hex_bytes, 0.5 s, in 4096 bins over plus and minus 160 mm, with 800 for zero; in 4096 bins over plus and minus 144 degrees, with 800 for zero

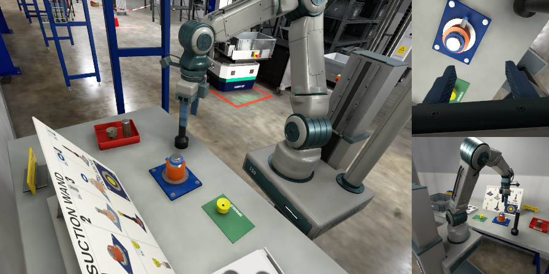R -12 351 581, -1 100 -1, 35 1 94, 66. Base. Camera 569, 7 59 81, 99 -11 0

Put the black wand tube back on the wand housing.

A3AC5864B8017FC839669800800800
